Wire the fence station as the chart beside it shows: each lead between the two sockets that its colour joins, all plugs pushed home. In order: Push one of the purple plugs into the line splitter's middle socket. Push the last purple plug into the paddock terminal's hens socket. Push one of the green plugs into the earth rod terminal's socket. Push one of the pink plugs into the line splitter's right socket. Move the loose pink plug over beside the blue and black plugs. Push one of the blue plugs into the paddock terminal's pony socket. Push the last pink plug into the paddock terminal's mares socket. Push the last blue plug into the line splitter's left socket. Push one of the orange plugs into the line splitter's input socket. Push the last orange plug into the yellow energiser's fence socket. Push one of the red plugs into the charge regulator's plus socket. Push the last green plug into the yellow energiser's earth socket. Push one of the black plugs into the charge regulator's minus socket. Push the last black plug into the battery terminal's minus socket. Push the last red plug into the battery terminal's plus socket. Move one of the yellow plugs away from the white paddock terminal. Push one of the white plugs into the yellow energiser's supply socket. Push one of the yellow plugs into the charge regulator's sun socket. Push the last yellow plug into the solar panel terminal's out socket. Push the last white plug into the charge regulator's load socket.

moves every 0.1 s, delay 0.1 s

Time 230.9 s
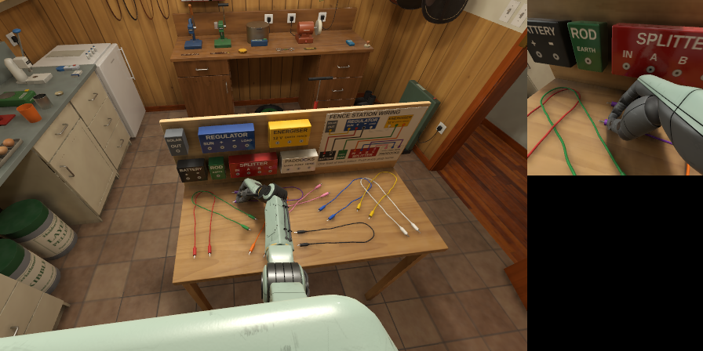C548 R472715407444583500498499600000t522551646i524563648m508552584r487548574e510648297 E583548

Ri501491496m500501498
Rt499503498i500496498m500500501r500500501
Rt498492501i498507501m500500505r500499505
Rt498485502i498514502m500500503r500499507
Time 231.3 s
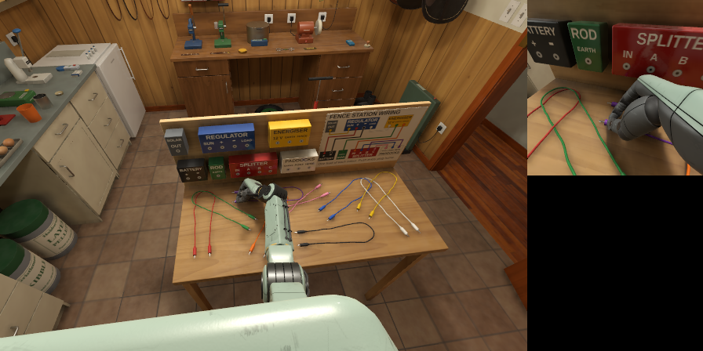C548 R472715407444583500498498600000t522550646i523563648m508552582r487549573e510648297 E583548

Rt498484502i498515502m500500503
Rt498487502i498511501m500500503
Rt499493501i499504500
Rt499496501i499500500m500500503
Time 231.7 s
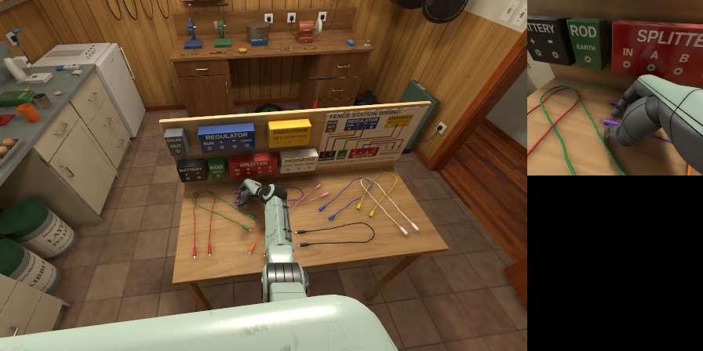C548 R472716407444583500498499600011t520535648i520579650m508552587r487548580e510648296 E583548

R500500499i500499500
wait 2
R500501500t498499500
R500502500t498500500
hold
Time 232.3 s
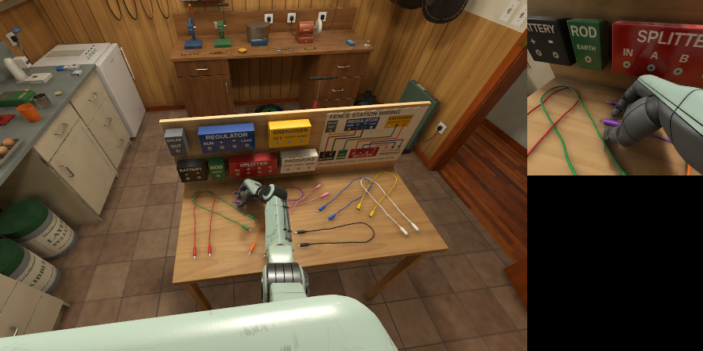C548 R472716407444583499498499600013t520533649i520578650m508552589r487548580e510648296 E583548

R500503499
hold
Rt497501500
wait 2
Rt498504500i500496500
Rt499506500i501495500
Ri501495500
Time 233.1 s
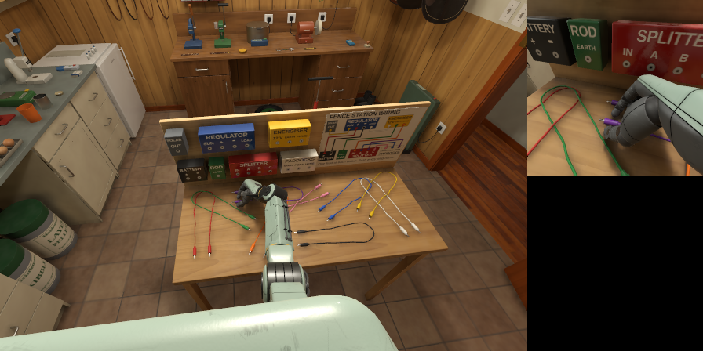C548 R472716407444583499498499600011t520534649i520577650m508552589r487548580e510648297 E583548

Rt499507499i501495500
Rt498507499i500495500
Rt498507499i500495500
Ri500495500
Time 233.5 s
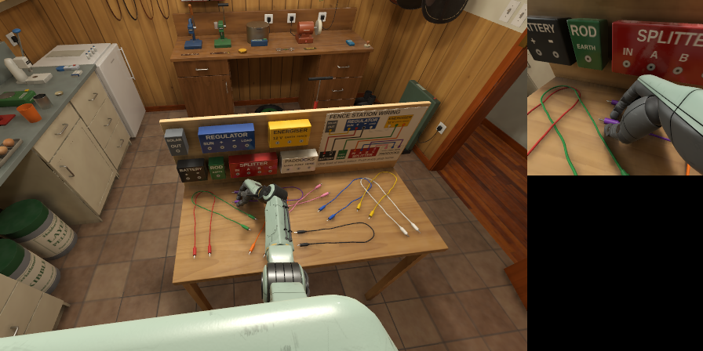C548 R472716407444583499497499600003t521539649i522571650m508552589r487548580e510648297 E583548

Rt498506500
Rt498503499i501497499
Rt498507497i501494497m500500497r500500497
Rm500500496r500500496
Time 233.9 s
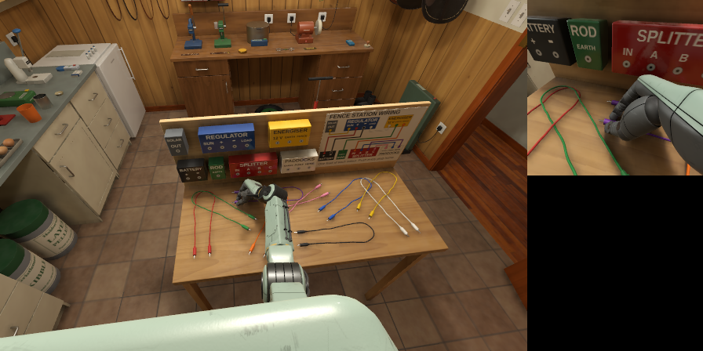C548 R472716407444583499498499600000t522542650i522568651m508552589r487548580e510648297 E583548

Rt498508497i501493498
Rt498508498m500500496r500500497
Rm500500496r500500497
Rm500500496r500500497
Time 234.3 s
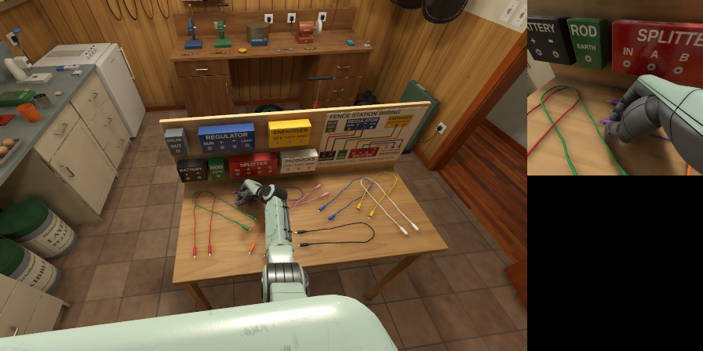C548 R472716407444583499498499600000t522542649i522567650m508552585r487548575e510648296 E583548

Rm500500496r500501497
R500500500
R500497500t499508498m500501497r500501498
R500495501
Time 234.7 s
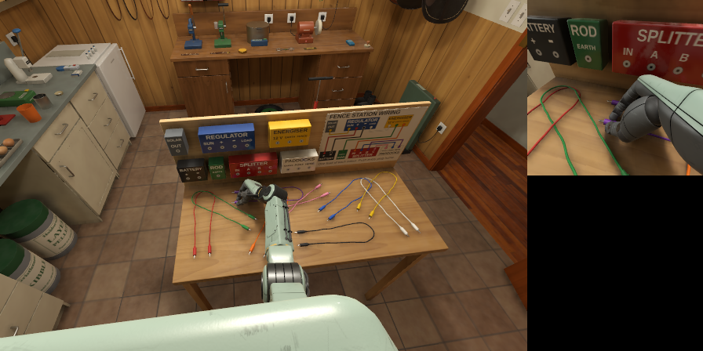C548 R472716406444583499498499600000t521542649i522567650m508552580r487549571e510648296 E583548

R500493500i501495499r500501499
R500492500r500501499
R500492500t499502499
R499491500t499503499i500497499m500500501
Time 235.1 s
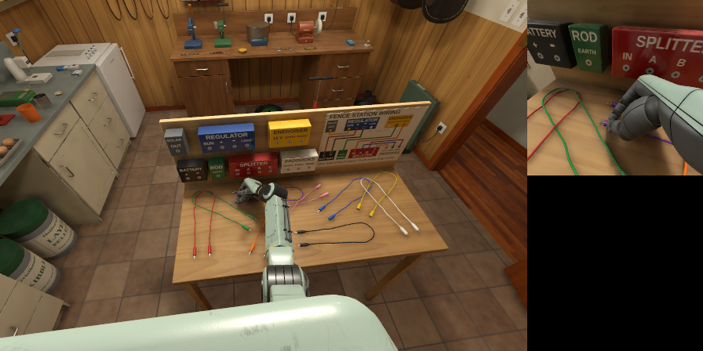C548 R472713406444583499498499600000t521547648i523563649m508553578r487550570e510648295 E583548

R499494500t499499501i500500501m500499512r500498510
R500497500t500501501i500499501
Rt500502501
Rt500504500
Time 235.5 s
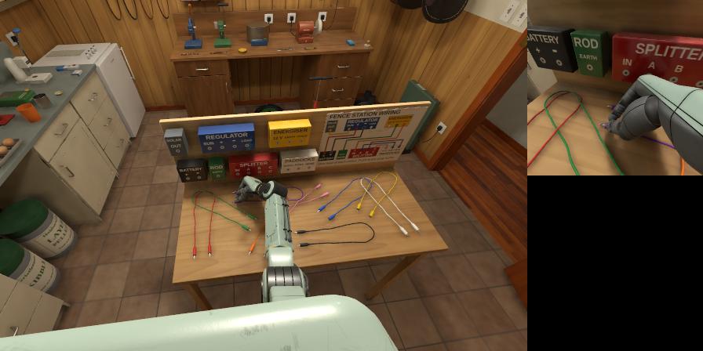C548 R472711406444583500498499600000t520546648i522564651m508552588r487548578e510649294 E583548

R500500500t500504499i500495499m500500499r500500499
Rt500506498i501494498m500500496r500500497
R500499499t500507498i501493498r500500496
R501498496i501493498m500500496r500500496
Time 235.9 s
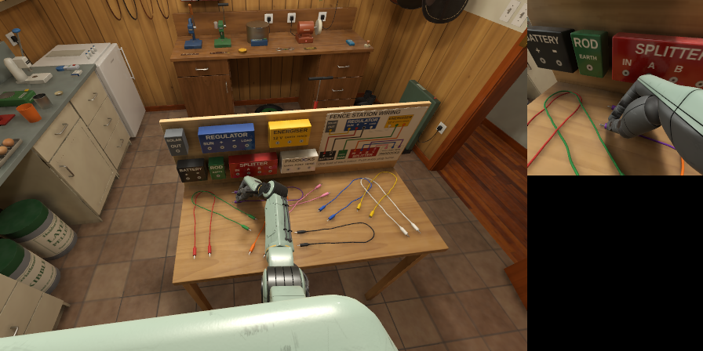C548 R472711406444583499498499600000t519548649i522562650m508552588r487549578e510649295 E583548

R501496492t501507498m500500496r500500497
R502492486500500501500t501504499i501496499m500500496r500500497
R502490482499500501500m500500498r500501498
R502492484m500500501r500501501
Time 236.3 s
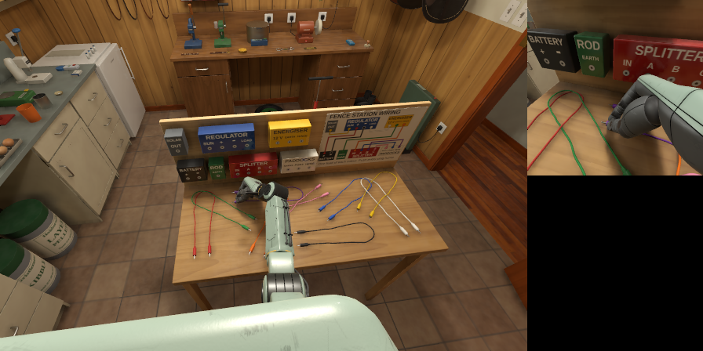C548 R472709403444583500498499600000t519548649i522562650m508552582r487549574e510652290 E583548

R501495489m500500502r500500502
R501498495m500500502r500500502
Rm500500502
R500499500r500500501
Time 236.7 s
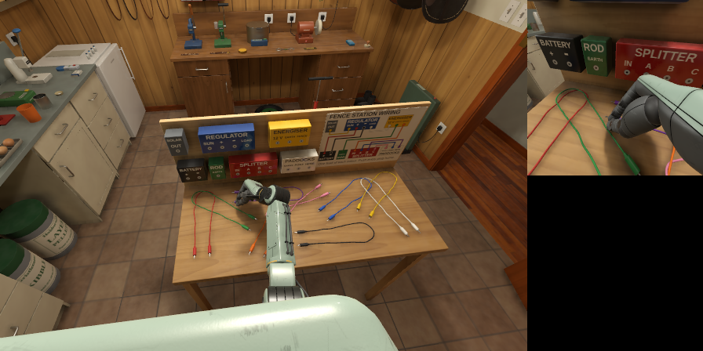C548 R473706398443582499498500600000t519548649i523562650m508552584r487549575e511655285 E583548

hold
hold
R500500500t500501500i499502501
Rt500485503i498517503m500500501r500500501
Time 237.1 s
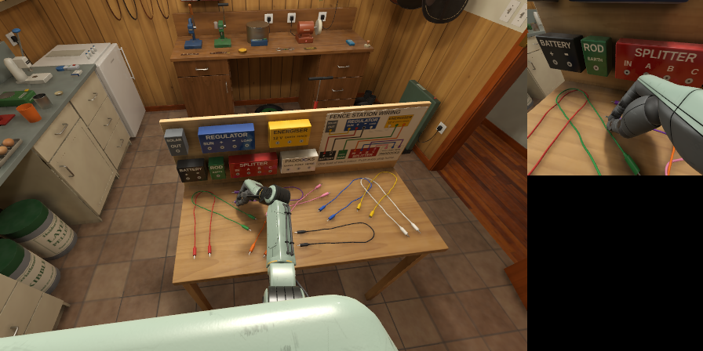C548 R473706398443582499498500600000t519548649i523562650m508552585r487549575e511655285 E583548

Rt500471504i497542503m500500503r500500502
Rt500453500i497556498m500500504r500499503
Rt501462497i499542496r500499503
Rt500473496
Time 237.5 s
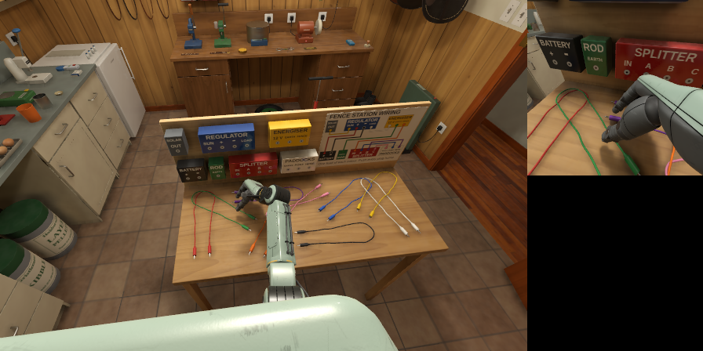C548 R473706398443582499498500600039t519518653i520601654m508552588r487549577e511655285 E583548

Rt500483496i500511497
hold
hold
Rt500506501i500495501
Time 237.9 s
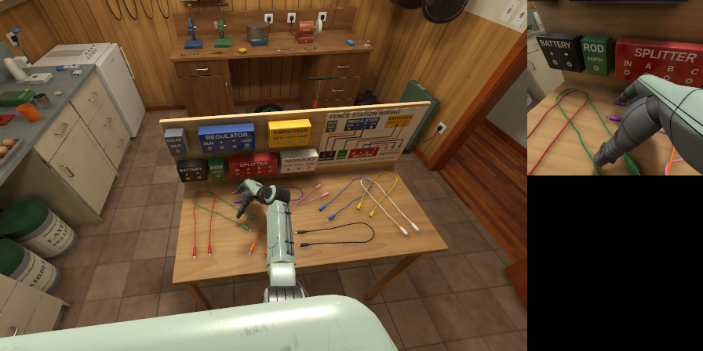C548 R473706398443582499498500600080t520488648i520623649m508552589r487548579e511655285 E583548

Rt500511501i500490501
Rt500513501i500490501
Rt500511500i500491500
Rt500511500i500491500
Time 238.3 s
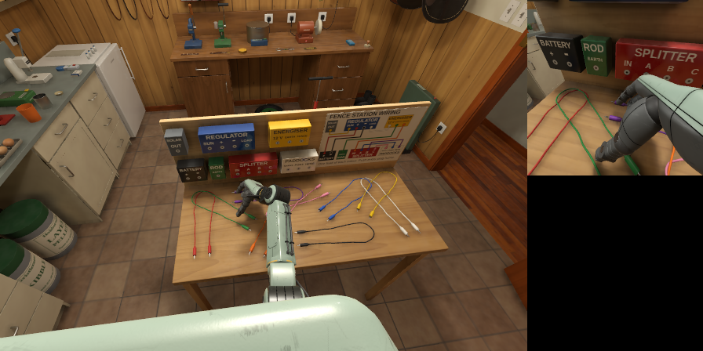C548 R473706398443582499498500600066t520498649i520614650m508552589r487548579e511655285 E583548

Rt500509499i500490500
Rt500510494i500490494
Rt501511485i501490488
Rt501510484i501491484
